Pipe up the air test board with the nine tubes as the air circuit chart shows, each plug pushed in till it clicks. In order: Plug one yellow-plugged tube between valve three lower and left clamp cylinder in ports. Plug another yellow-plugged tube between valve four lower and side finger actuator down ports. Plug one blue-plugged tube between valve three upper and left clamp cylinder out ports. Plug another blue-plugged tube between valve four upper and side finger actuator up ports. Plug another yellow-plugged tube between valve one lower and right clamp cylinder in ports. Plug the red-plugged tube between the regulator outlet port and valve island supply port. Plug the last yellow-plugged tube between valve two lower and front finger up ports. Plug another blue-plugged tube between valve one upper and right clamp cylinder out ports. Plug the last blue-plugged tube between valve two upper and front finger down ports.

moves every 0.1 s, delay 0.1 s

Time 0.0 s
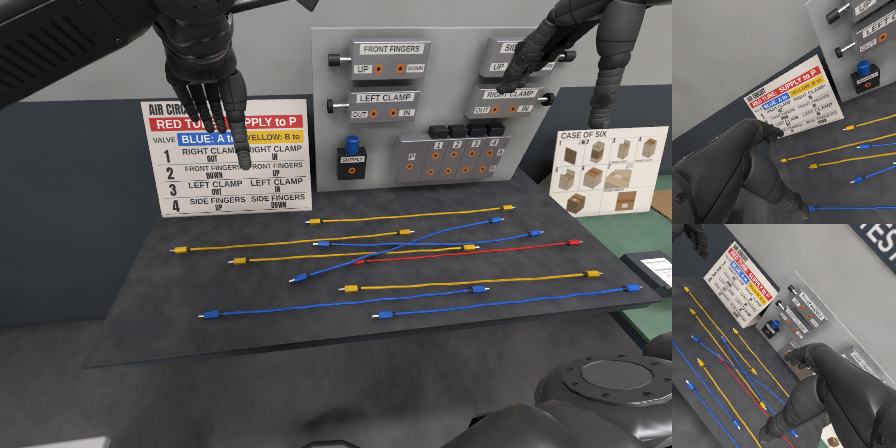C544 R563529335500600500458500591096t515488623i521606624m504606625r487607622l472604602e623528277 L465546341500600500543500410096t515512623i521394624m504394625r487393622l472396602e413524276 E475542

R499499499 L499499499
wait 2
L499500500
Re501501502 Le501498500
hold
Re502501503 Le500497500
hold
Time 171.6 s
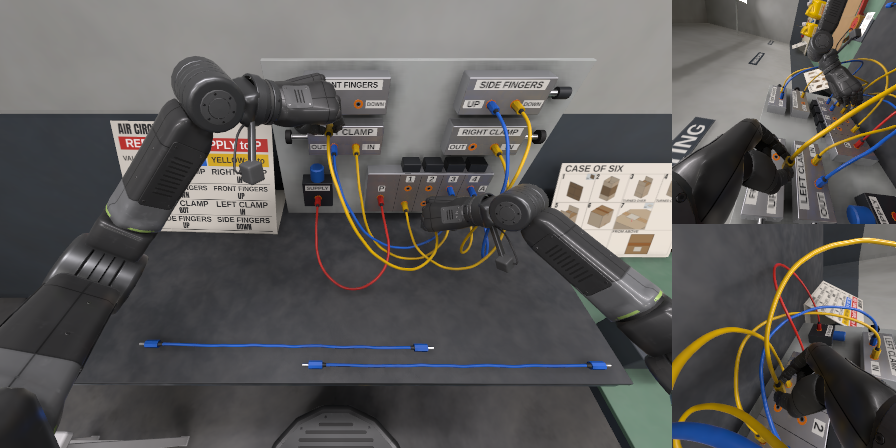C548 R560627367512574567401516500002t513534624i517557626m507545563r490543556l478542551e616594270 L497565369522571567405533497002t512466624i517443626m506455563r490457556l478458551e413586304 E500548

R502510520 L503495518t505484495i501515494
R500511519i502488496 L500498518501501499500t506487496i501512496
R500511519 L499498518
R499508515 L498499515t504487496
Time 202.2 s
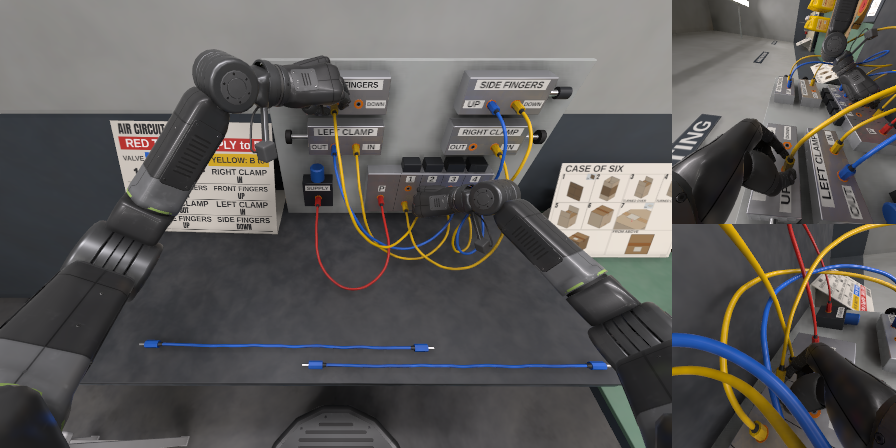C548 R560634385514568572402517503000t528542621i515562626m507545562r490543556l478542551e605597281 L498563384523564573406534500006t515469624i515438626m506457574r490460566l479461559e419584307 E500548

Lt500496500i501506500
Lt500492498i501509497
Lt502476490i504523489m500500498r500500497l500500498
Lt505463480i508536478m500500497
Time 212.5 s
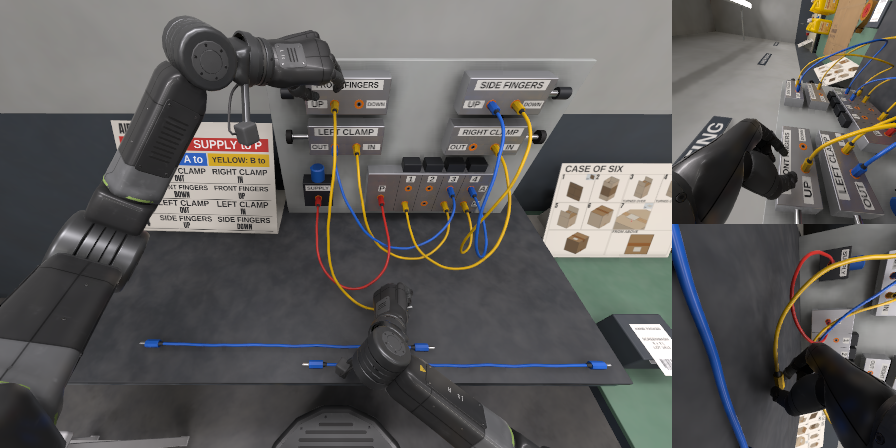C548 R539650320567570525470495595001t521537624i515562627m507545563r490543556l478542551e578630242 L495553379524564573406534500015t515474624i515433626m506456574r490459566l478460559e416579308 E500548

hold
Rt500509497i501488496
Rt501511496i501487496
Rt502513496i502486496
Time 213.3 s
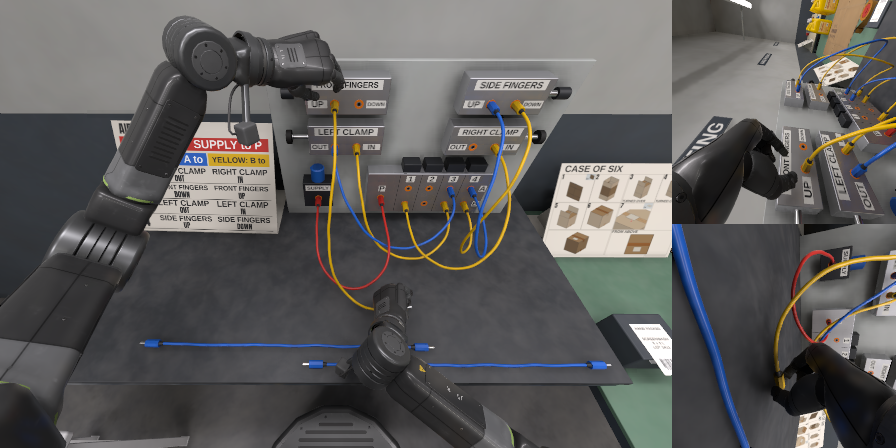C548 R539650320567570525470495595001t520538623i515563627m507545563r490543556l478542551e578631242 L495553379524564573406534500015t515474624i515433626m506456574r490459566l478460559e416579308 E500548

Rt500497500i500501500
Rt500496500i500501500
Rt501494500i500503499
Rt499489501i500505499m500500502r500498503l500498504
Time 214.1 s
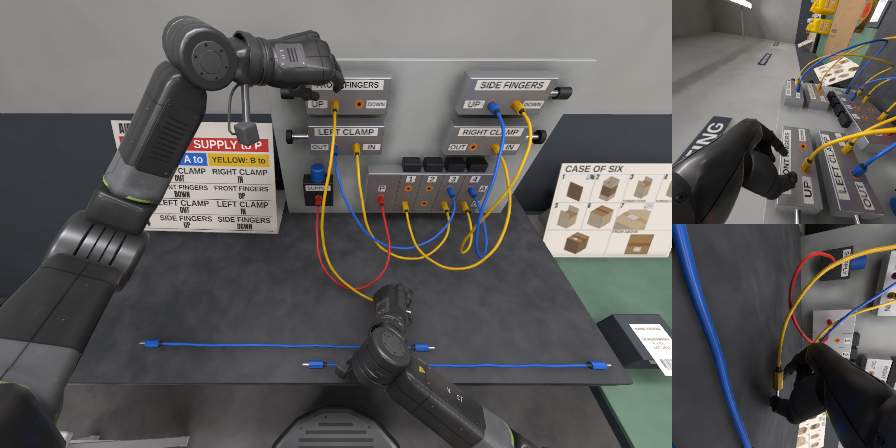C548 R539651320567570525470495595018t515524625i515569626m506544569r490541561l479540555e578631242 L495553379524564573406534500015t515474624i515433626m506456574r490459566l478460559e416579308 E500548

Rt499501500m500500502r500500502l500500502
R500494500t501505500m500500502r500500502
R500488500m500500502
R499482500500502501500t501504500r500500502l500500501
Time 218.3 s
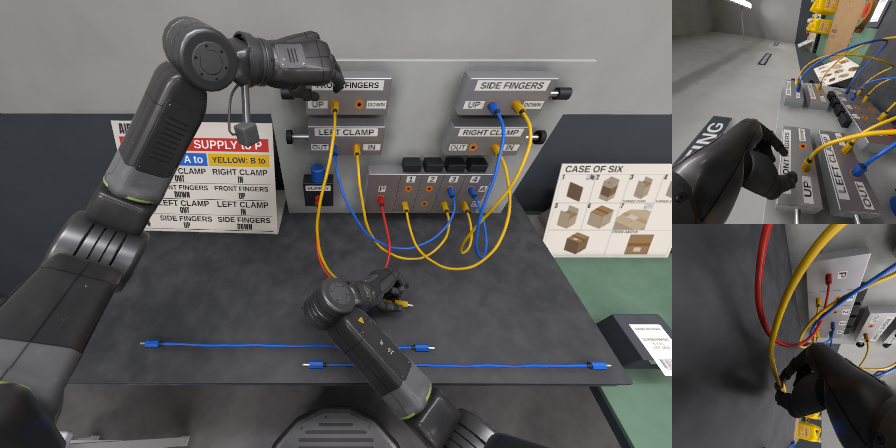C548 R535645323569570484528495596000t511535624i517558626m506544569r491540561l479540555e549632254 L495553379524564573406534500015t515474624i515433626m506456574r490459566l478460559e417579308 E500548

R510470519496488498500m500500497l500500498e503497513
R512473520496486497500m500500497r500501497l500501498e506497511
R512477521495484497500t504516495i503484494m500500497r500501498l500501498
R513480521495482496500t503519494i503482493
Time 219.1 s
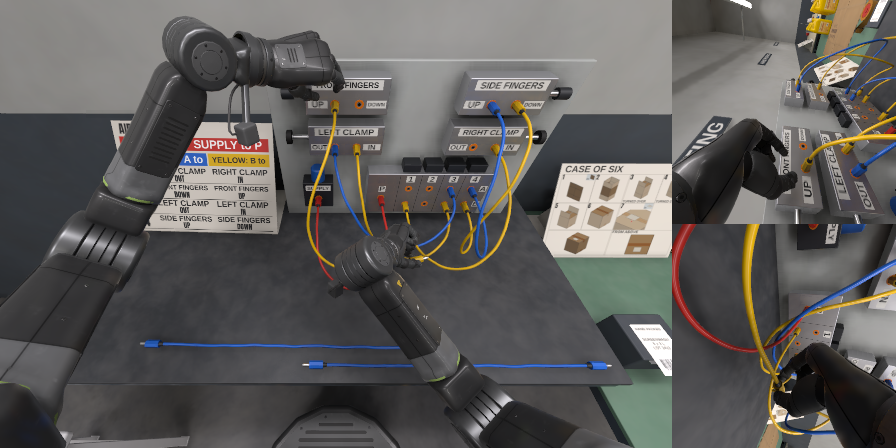C548 R543627339577563505488508599001t513535624i521558626m506545563r490542557l478541551e559628265 L495553379524564573406534500015t515474624i515433626m506456574r490459566l478460559e416579308 E500548

R509494513494482497500t507520493i502479491e522494506
R508495512494482497500t508523491i504477490r499501499
R508496512495482497500t508526490i504475489
R508496512495482497500t507528488i505472487
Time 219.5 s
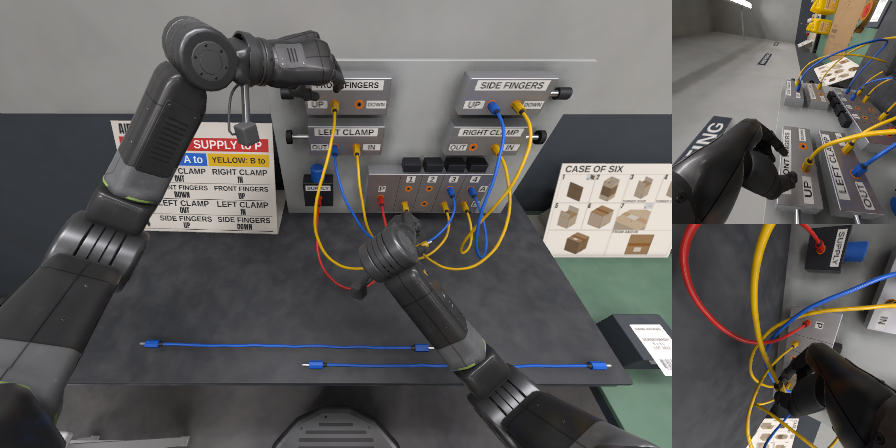C548 R547624346577561519464517592002t513535625i516558626m506545563r490542556l478541551e568626269 L495553379524564573406534500015t515474624i515433626m506456574r490459566l478460559e416579308 E500548

R508498511494483497500t505529488
R508498510494482497500
R507499510494482497500
R507500510495482497500
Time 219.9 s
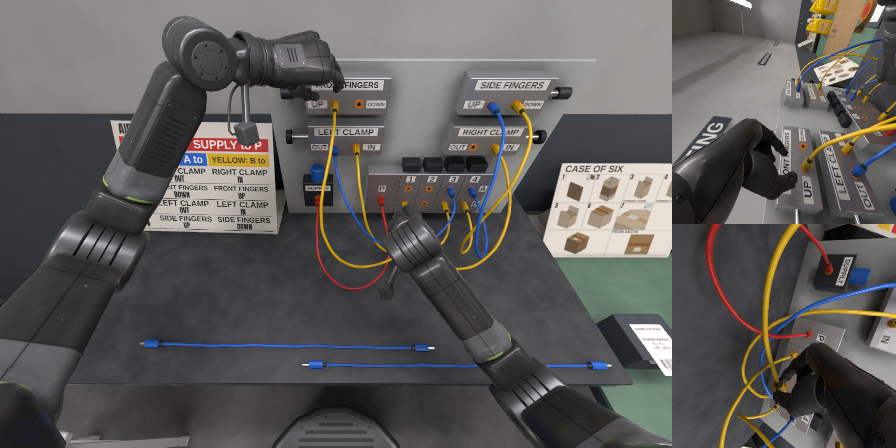C548 R550624351573559533443526578002t514534625i516558626m506545563r489543556l478541551e576623270 L495553379524564573406534500015t515474624i515433626m506456574r490459566l478460559e416579308 E500548

R507500509495483497500t504525490i504475489
R507500509494482497500t505527489i505474488
R507500509494482497500t504525490i504475489
R507501509494482497500t505527489i504473487
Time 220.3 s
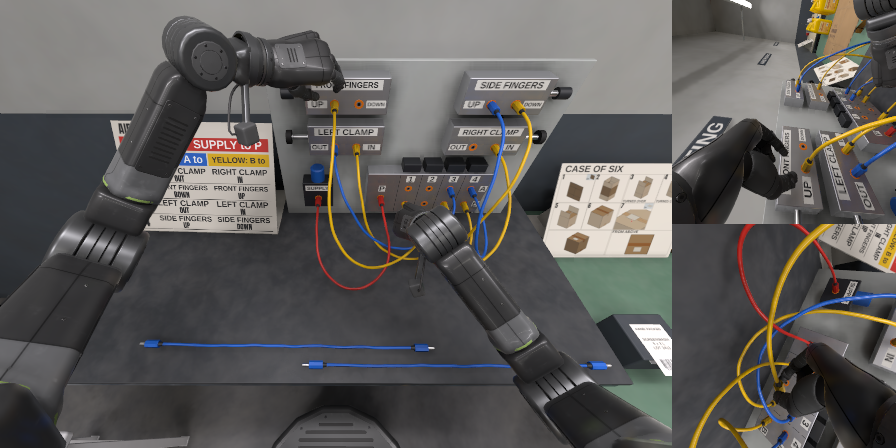C548 R552624356566559546427535559002t514535625i517558626m506545563r489543556l478541551e585619271 L495553379524564573406534500015t515474624i515433626m506456574r490459566l478460559e416579308 E500548

R507502509494482496500t505528488i505472487
R507502508494482496500t504525490i504475489
R506502508495482497500t505527489i505474488
R506502508495483497500t505528488i505472486
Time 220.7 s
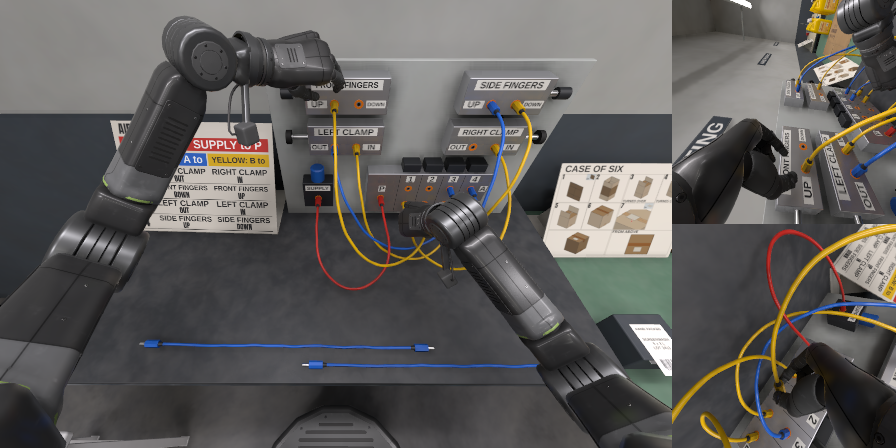C548 R555625360556560557417543535002t514535625i516558626m506545563r489543556l478541551e592614273 L495553379524564573406534500015t515474624i515433626m506456574r490459566l478460559e416579308 E500548

R506503508494483497500t504525490i503475488
R506503509494484497500t504517494i503483493l500501499
R506504510495486498500t503514496i502486495
R506505513497488498500
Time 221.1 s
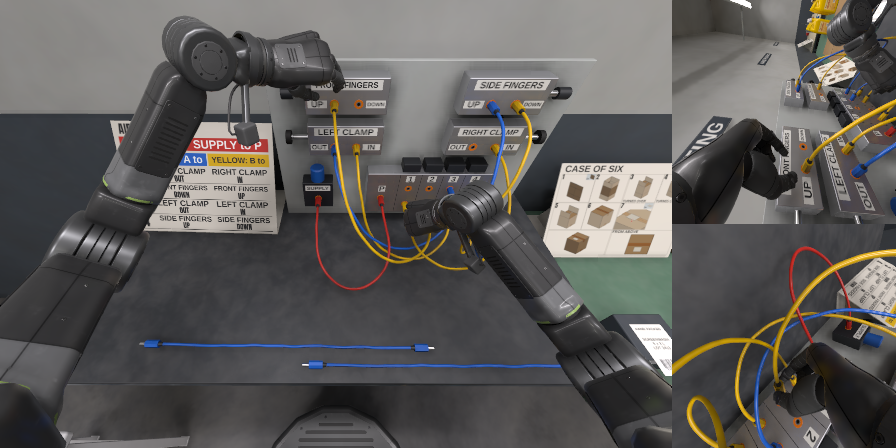C548 R557627365544563564413549511002t514535625i517558626m506545563r489543556l478542551e598609276 L495553379523564573406534500015t515474624i515433626m506456574r490459566l478460559e416579308 E500548

R505507514497491498500
R504507516498494499500l500500501
R504507517
R505508518
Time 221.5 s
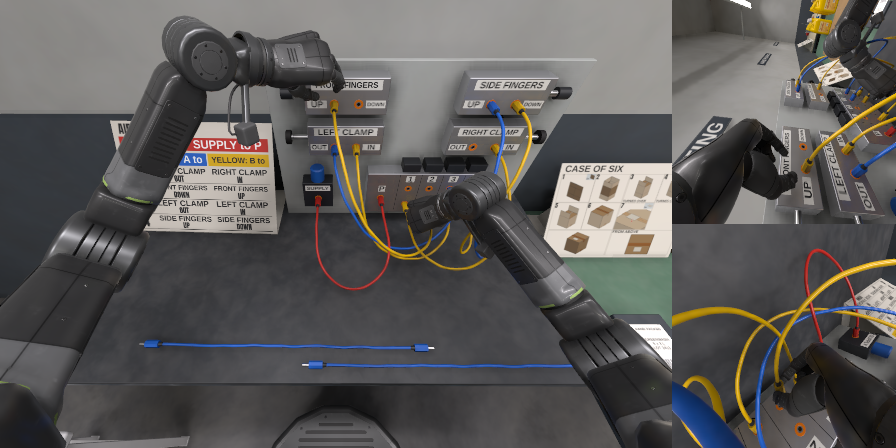C548 R559630371537565566414551497003t514534625i516558626m506545563r489543555l478542550e598606279 L495553379523564573406534500015t515474624i515433626m506456574r490459566l478460559e416579308 E500548

R505508519
R503506515
Rt502517494i503483494
Rt501515495i502486495
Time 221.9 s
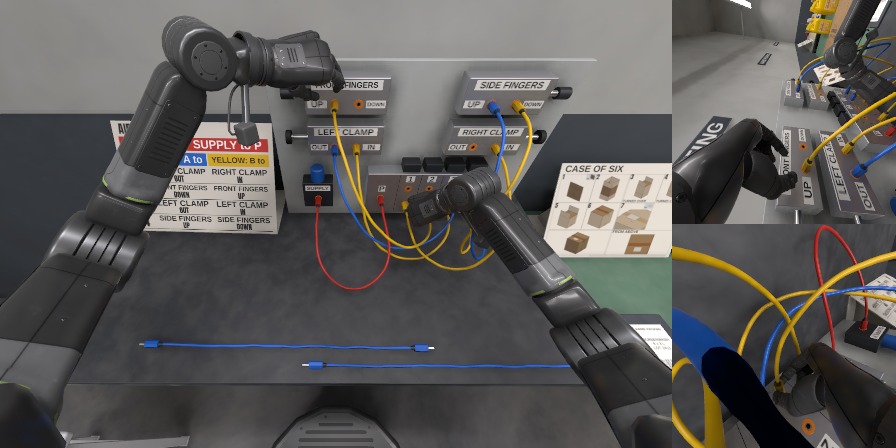C548 R561634378536565566414551497003t514534625i516558626m506545563r489543556l477542551e595605283 L495553379523564573406534500015t515474624i515433626m506456574r490459566l478460559e416579308 E500548

hold
Rt501514496i502485495
R500499499
hold
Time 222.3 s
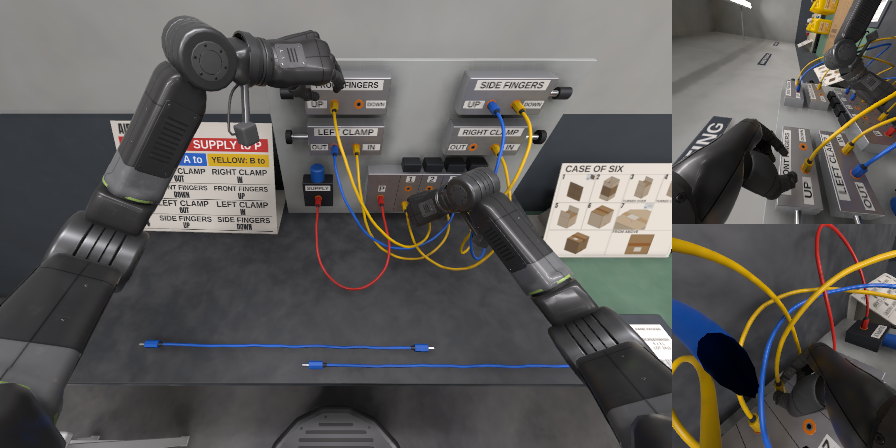C548 R561634379536565567414551497002t514534625i516558626m506545563r489543556l477542551e595605283 L495553379523564573406534500015t515474624i515433626m506456574r490459566l478460559e416579308 E500548

hold
hold
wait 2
R499499500503500499500
R499500501507500499500
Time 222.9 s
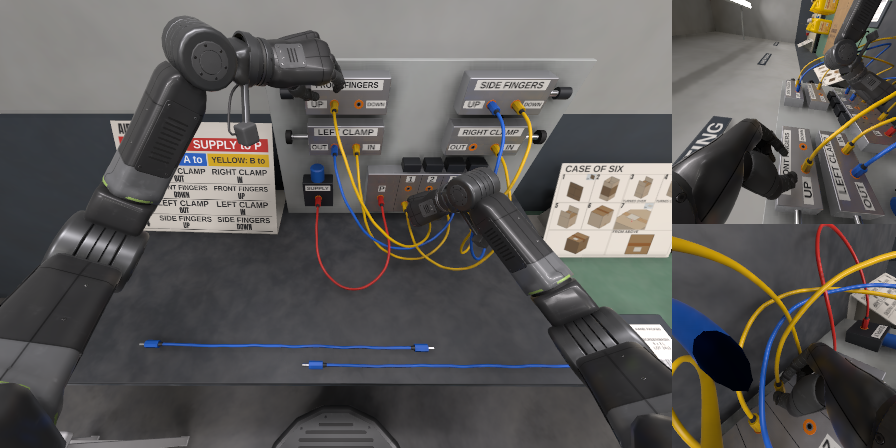C548 R561634379536565567414551497003t514534625i516558626m506545563r489543556l477542551e595605283 L495553379523564573406534500015t515474624i515433626m506456574r490459566l478460559e416579308 E500548

R499501502509500500500
R499501502508500500500
R499499503505500500500
R498499504
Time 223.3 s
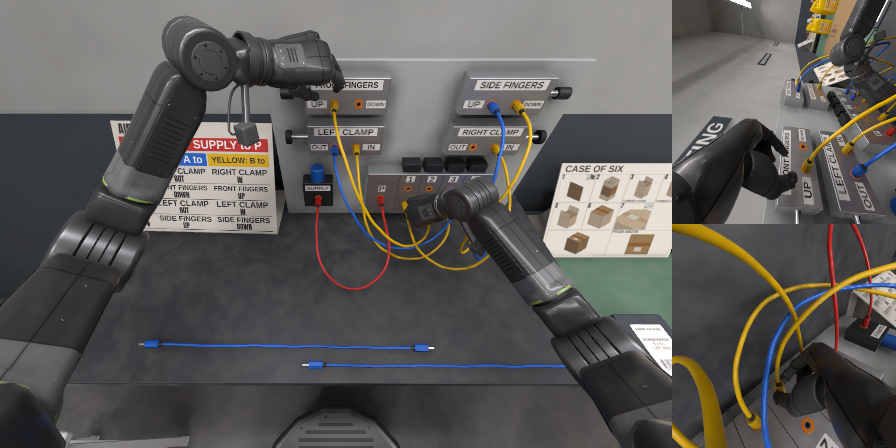C548 R560634380537557573414552503003t514534625i516558626m506545563r489543556l477542551e596607280 L495553379523564573406534500015t515474624i515433626m506456574r490459566l478460559e416579308 E500548

R499499506501500500500
R499499506
R501498505
R501497505t500517494i503483493
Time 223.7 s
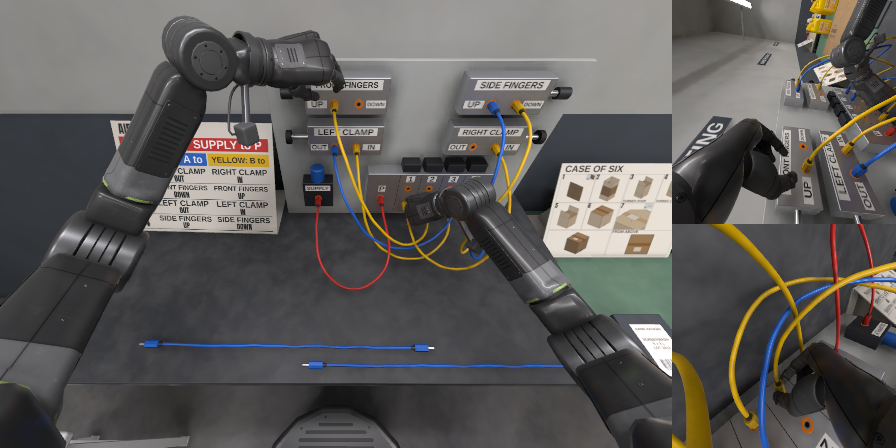C548 R560634383537557574414551503003t514534625i516558626m506545563r489543556l477542551e595607281 L495553379523564573406534500015t515474624i515433626m506456574r490459566l478460559e416579308 E500548

Rt501520493i504480492
Rt501522491i504477490
Rt502525490i504475489
R500499501t502527489i502473487
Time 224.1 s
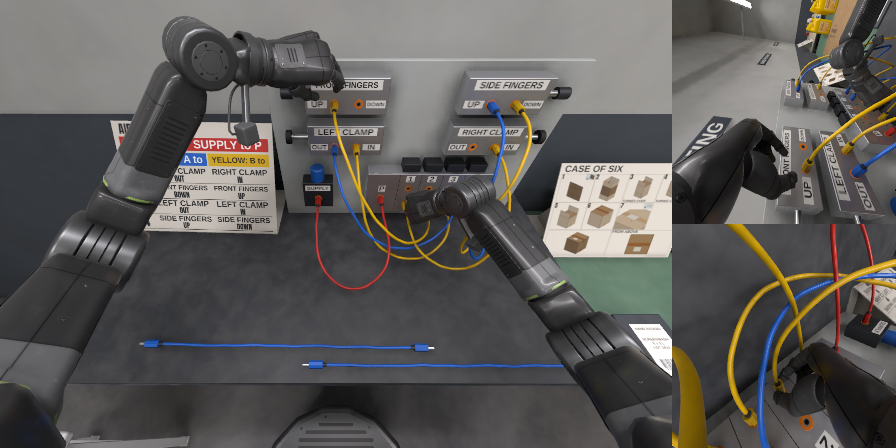C548 R561634384537556574414551503002t514535624i519558626m506545563r489543556l477542551e595606282 L495553379523564573406534500015t515474624i515433626m506456574r490459566l478460559e416579308 E500548

Rt503528488i503472486
hold
hold
hold
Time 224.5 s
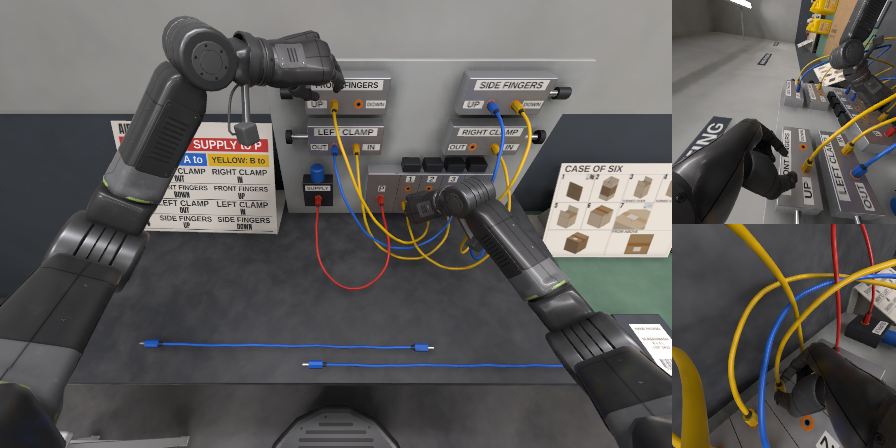C548 R561634384537557574414551503001t513535624i516558626m506545563r489543556l477542551e595606282 L495553379523564573406534500015t515474624i515433626m506456574r490459566l478460559e416579308 E500548

hold
R500498505
R501497507t506538481i508462478l501499500
R501496507t507541478i509460475
R501497506t507541477i509459474
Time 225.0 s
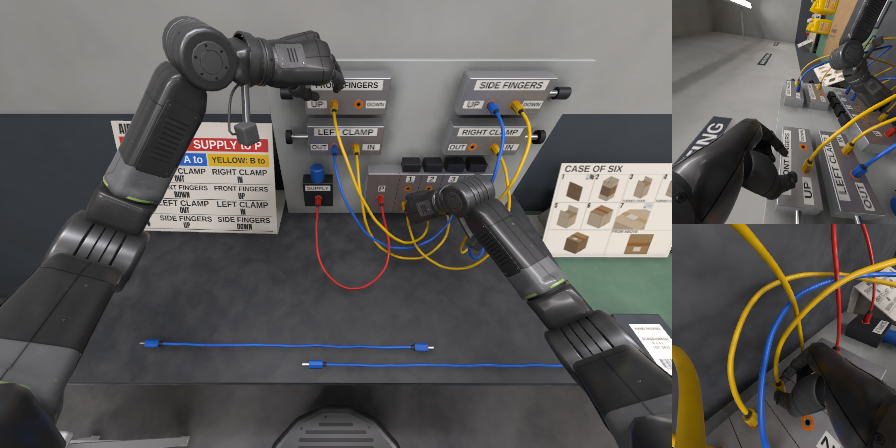C548 R561634384537557574414551503001t513535624i516558626m506545563r489543556l477542551e594606283 L495553379523564573406534500015t515474624i515433626m506456574r490459566l478460559e416579309 E500548

hold
hold
R501497508t506540478
R501497511
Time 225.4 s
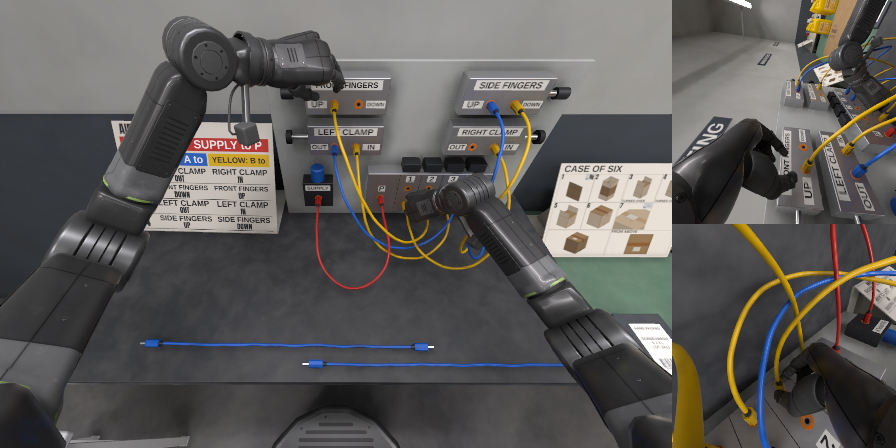C548 R561634385537557574414552503000t514536624i516559626m506545563r489543556l478542551e594606283 L495553379524564573406534500015t515474624i515433626m506456574r490459566l478460559e416579309 E500548

R501497512
R501497511
R501498512t507540478
R501498513
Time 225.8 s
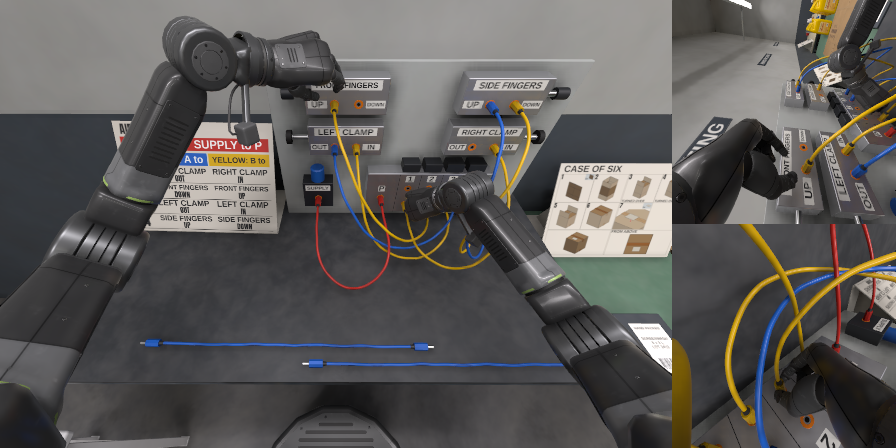C548 R561634387537557573414552503000t514536624i517559626m506545563r489543556l478542551e593605285 L495553379524564573406534500015t515474624i515433626m506456574r490459566l478460559e416579309 E500548

hold
hold
hold
R502498513
R502497514
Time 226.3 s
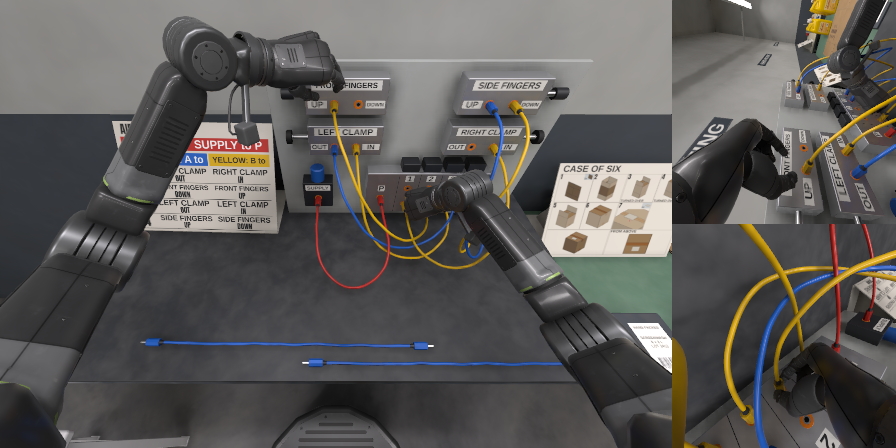C548 R561634387537557573414552502000t514536624i517558626m506545563r489543556l478542551e593605286 L495553380523564573406534500015t515474624i515433626m506456574r490459566l478460559e416579310 E500548

R502497515
R501497515
R500498515
R500499516
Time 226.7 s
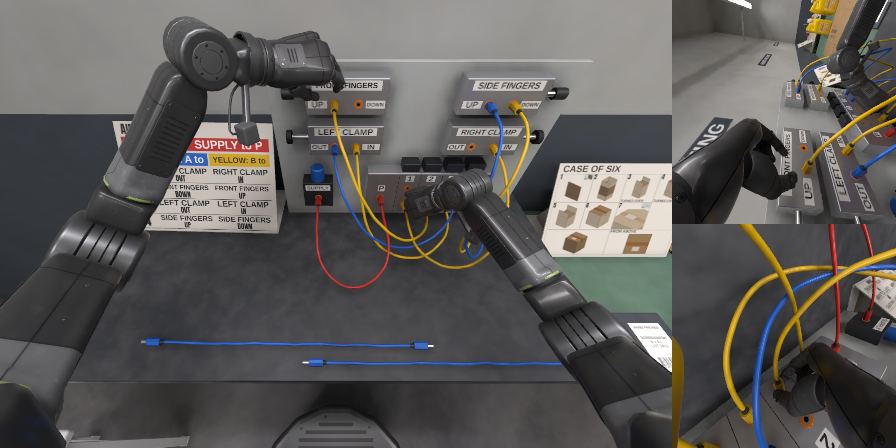C548 R561634388537558573414552502000t516536624i517558626m506545563r489543556l478542551e593605287 L495553380523564573406534500015t515474624i515433626m506456574r490459566l478460559e416579310 E500548

R501499516
R502499516
hold
R502499515
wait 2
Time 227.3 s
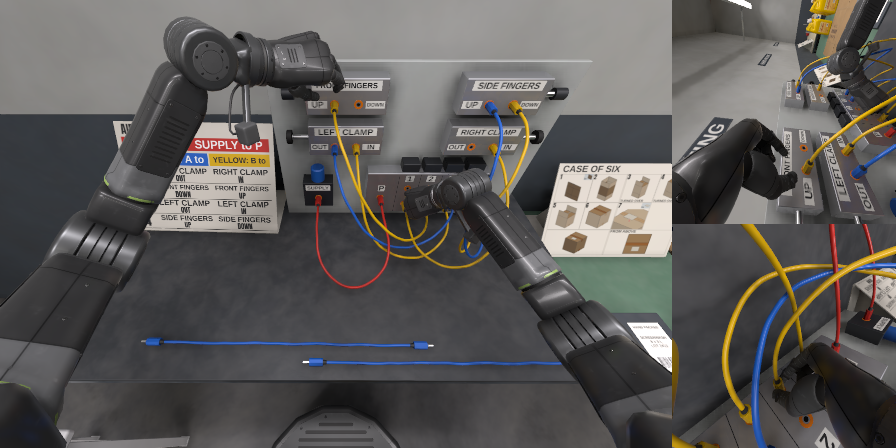C548 R561634389537558573414552502001t517536624i517558626m506545563r489543556l478542551e592605288 L495553380523564573406534500015t515474624i515433626m506456574r490459566l478460559e416579310 E500548

R501499506
R500499499
R500499497
R499499497
hold
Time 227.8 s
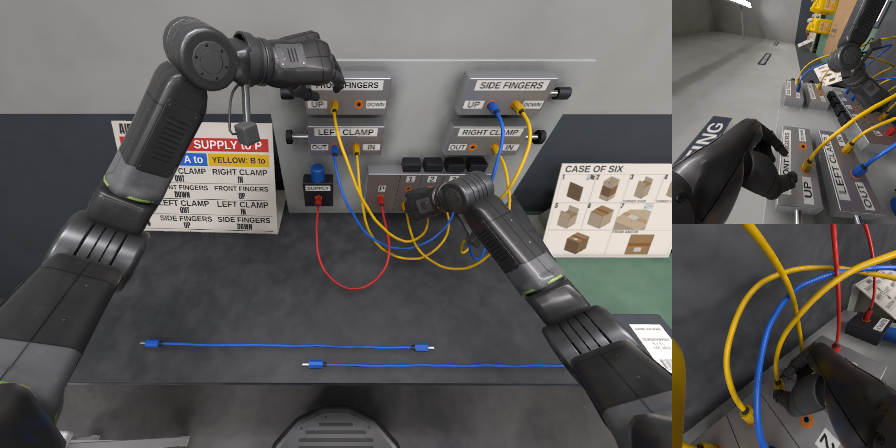C548 R561634386537557574414552503001t515536624i516558626m506545563r489543556l478542551e594605283 L495553379523564573406534500015t515474624i515433626m506456574r490459566l478460559e416579308 E500548

hold
hold
Rt506535483i507464480m500501499
Rt505527488i505471486m500501498r500501499l500501499
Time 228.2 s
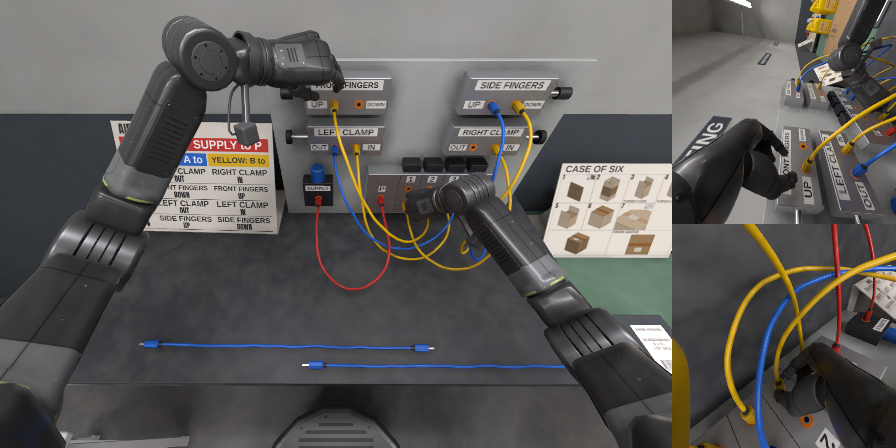C548 R561634385537556574414552503001t514536624i516559626m506545563r489543556l478542551e594606283 L495553379523564573406534500015t515474624i515433626m506456574r490459566l478460559e416579308 E500548

Rt502514495i502484494m500500499
Rt500501500i500501500m500499501r500499500l500500501
Rt500500499r500499500l500499501
Rt500499500i500502500
Ri500501500
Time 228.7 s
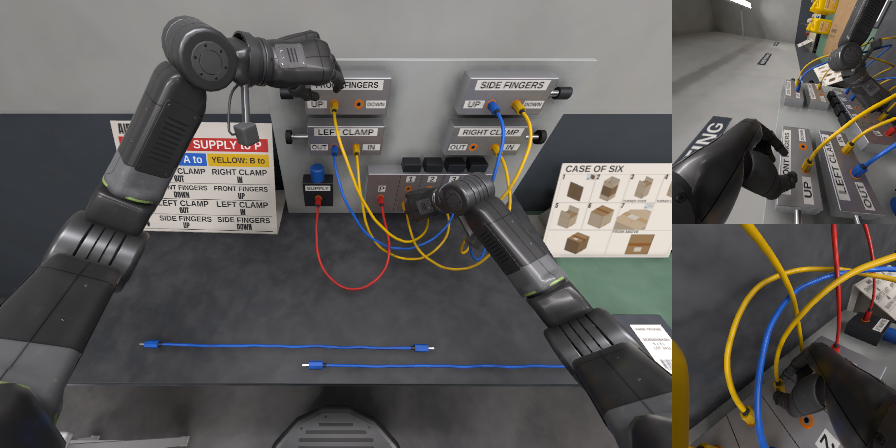C548 R561634385537556574414551503004t514534625i516560626m507545563r490542555l477542551e594606283 L495553379523564573406534500015t515474624i515433626m506456574r490459566l478460559e416579308 E500548

Rt500498500i500502500
Rt501493499i500507499m500500503r500499504l501498502
Rt501492499i499506499m500499504r500499503l501499503
Rt501495500i499504499m500499508r500498507l501498506
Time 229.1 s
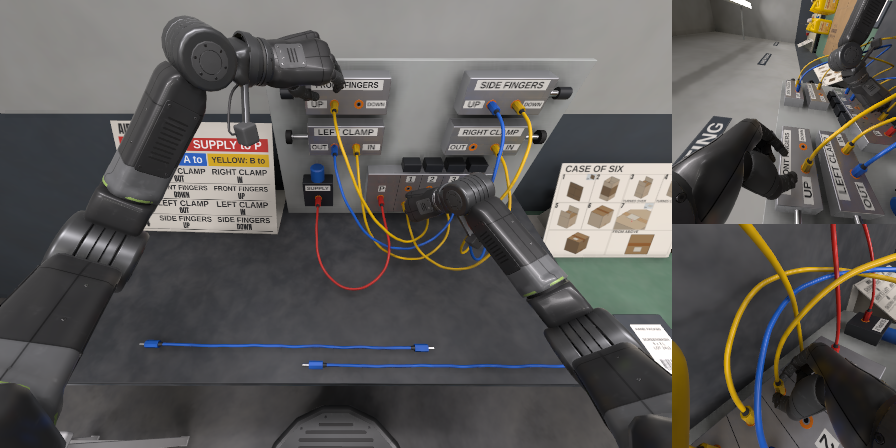C548 R561634385537556574414551503010t514530624i516565626m507544564r490542557l478540552e594606283 L495553379523564573406534500015t515474624i515433626m506456574r490459566l478460559e416579308 E500548

Rl501500504
R498496496t500501501
R495491491m500501503r500500502l501500502e499503498
R493487487m500500502r500500502
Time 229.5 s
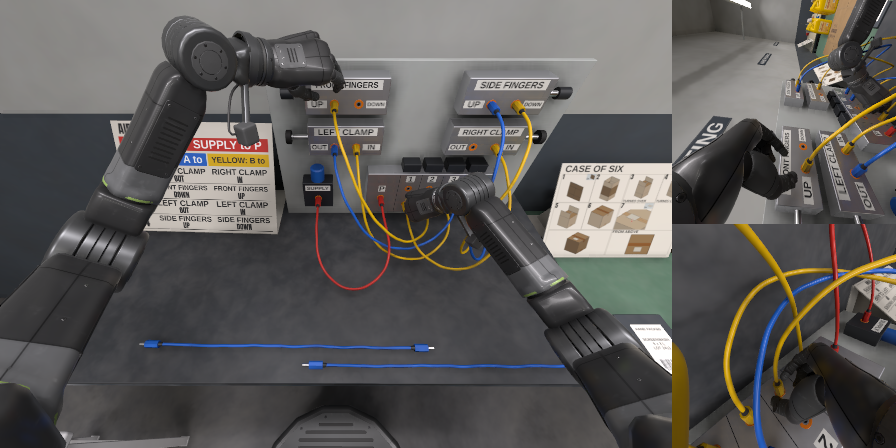C548 R560633384537556574414551503014t515526624i515567625m507543571r490540563l478540557e594606283 L495553379523564573406534500015t515474624i515433626m506456574r490459566l478460559e416579308 E500548

R491485486m500500502l500500502
R492485486m500500502r500500502l500500502
R492485486
R494489489
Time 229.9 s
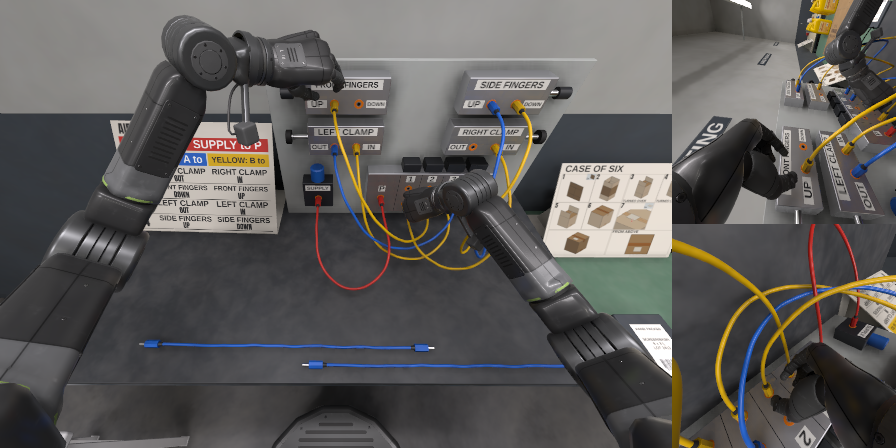C548 R557627379536556574414551503013t515527625i515567625m507543573r490540565l478539559e595606281 L495553379524564573406534500015t515474624i515433626m506456574r490459566l478460559e416579308 E500548

R496493494
hold
hold
hold
R499498497t500501500 L499500496499500500500i500502500
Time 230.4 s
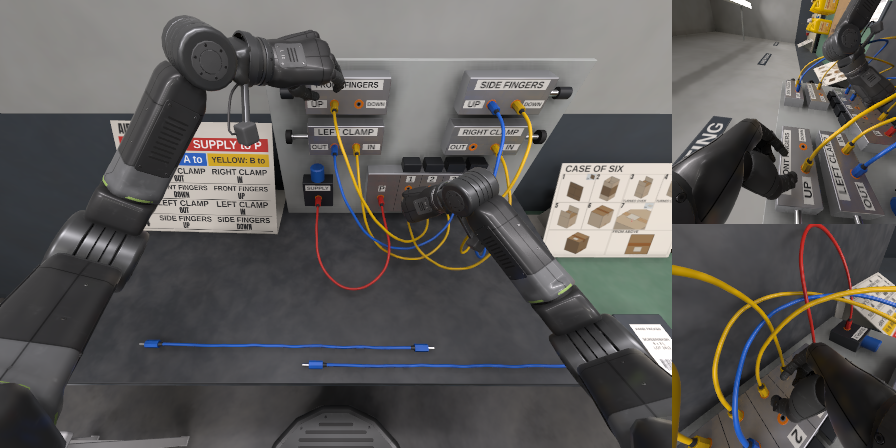C548 R556625377537556574414551503014t515527625i515567625m507544574r490540566l478539560e596606281 L495553379523564573406534500015t515474624i515433626m506456574r490459566l478460559e416579308 E500548

R498491486t500503499i500499500 L496507482497499501500t500497499i500504499
R496484473t501509498i501493499m500500499r500500499l501500499 L492516468495498502500t500492499i501509498m500500498r500500499l501500499
R494481465t500502500i500499500m499500500r500500501l501500500 L485522463494495502500t500498500i500501500m500501500r500501500l501500500
R494482463t501507498i501493498m500500499r500500499l501500499 L479524467495493503500m500500501
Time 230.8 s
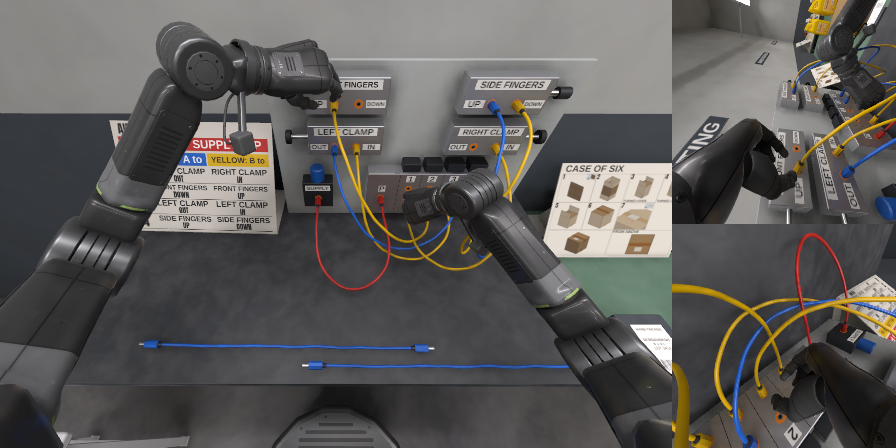C549 R555622372536556574414551503010t515530624i515566625m507544574r490540566l478539560e598606278 L493556372522567571406533497010t515471624i515437625m506456574r490459566l478460559e413581305 E500548

R494483463500501500500t499496501i499502501m500500501r500500501l500500501 L473525474496490504500r500500501
R495485464500502500500 L470526478497489504500e478516478
R495488467500504501500e503505488 L470526481498488504500
R496489469501506502500i500501500e501507489 L470525483499487504500
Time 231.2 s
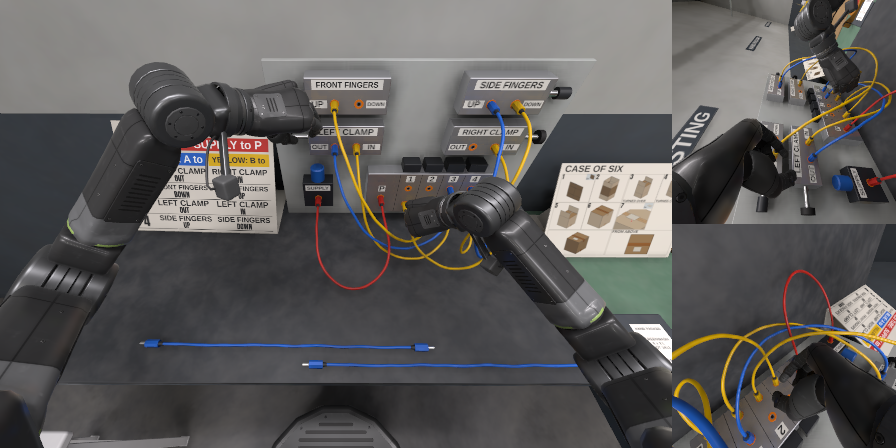C548 R553616358537556574414551504008t515531624i515564625m507543574r490540566l479539560e602607274 L483567362510572569405528484011t515471624i515435626m506456575r490460566l479461559e403588298 E500548

R496490474502509503500t500499500 L471523485499486504500
R497492478503512504500 L472523486498486503500
R497493484504514505500 L475522487498486502500
R498494489505516506500 L475522488498485503500
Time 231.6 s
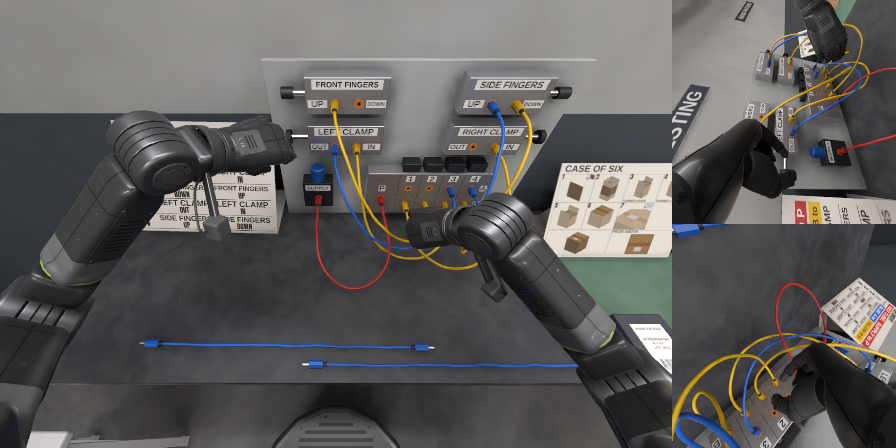C548 R552612347543556571413547516011t515529624i515565625m507544574r490540566l479539560e602610270 L470577356493573568409524466011t515471624i515435626m506456575r490460566l479460559e396593289 E500548

R498495492505517506500 L476522489499485503500
R498497492505518505500 L476521489499485503500
R498498492505518505500 L476522489498485502500
R499499493505518506500 L476521488498485502500
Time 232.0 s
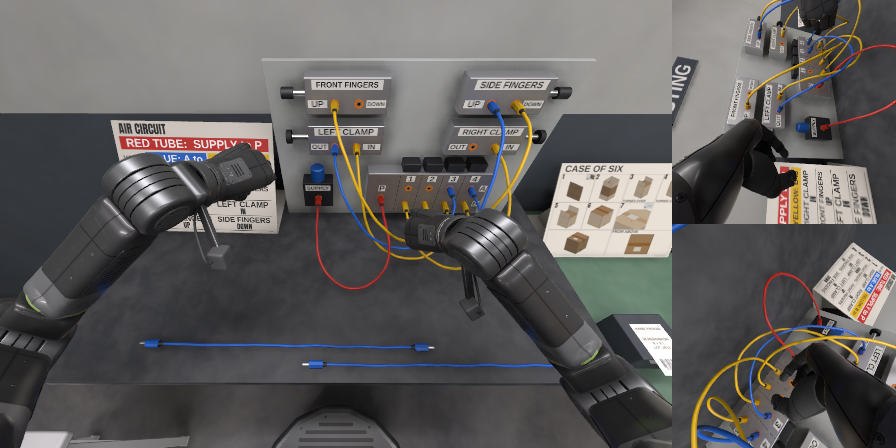C548 R551610343555555563416539539011t515529624i515565625m507544574r490540566l479539560e597614269 L460587351477574563418520447011t515471624i515435626m506456575r490460566l479460559e391597281 E500548

R499500493505517506500 L476521489499485502500
R499502493505517506500 L476522489499485503500
R499503493505517505500 L477522489498485503500
R499504493505518505500 L477522489498485503500
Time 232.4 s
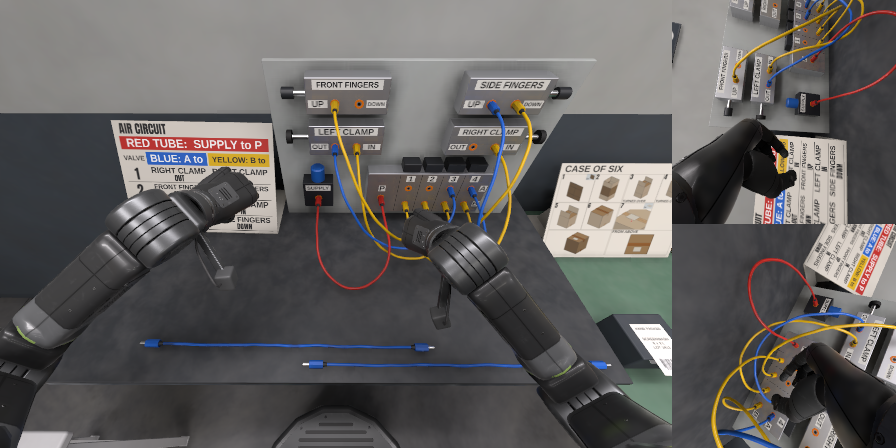C548 R551611340564556552426528561011t515529624i515565625m507544574r490540566l479539560e590619267 L449596346463574555430517430011t515471624i515435626m506456575r490460566l479460559e389600273 E500548

R499506493504518506500 L476522489498485502500
R499507493504517506500 L476522489499485502500
R499508493505517506500 L476521490499485503500
R500509493505518505500 L476522490498485503500
